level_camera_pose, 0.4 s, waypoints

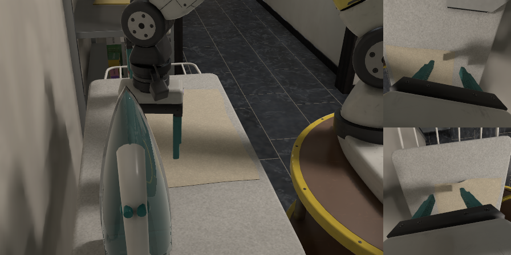R -108 469 1034, 0 100 0, 96 0 27, 76. L -71 468 687, -2 100 2, -100 -1 -2, 76. Camera 1411, 0 52 86, 100 -1 0
R473617509500600500596500527076 L482617422498600502400499498076

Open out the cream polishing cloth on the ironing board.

R469617507500600500599500515076 L484617413500600500401500485076
